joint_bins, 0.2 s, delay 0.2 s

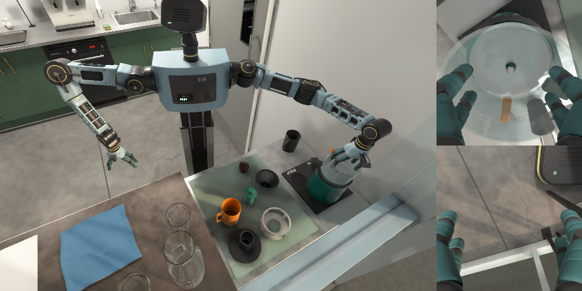R joints 2 108 -72 129 -134 27 144, 169 -417 28, 0 0 -100, 0 100 0, 112, tips 19 -66 131, 19 66 131, -19 66 131, -19 -66 131. L joints 64 69 -51 52 73 -100 59, 441 614 232, -8 -2 -100, -17 -99 3, 85, tips 18 52 130, 19 -49 133, -19 -49 133, -19 53 131. Torso joints 834. Base. Camera 916 -1 965, -66 9 -75, 13 99 1

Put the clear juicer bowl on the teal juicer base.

128 128 128 128 128 128 128 255 128 128 128 128 128 128 128 128 128 128 128 128 131 124 127 122 125 128 125 255 128 128 128 128 128 128 128 128 128 128 128 128 128 128 128 128
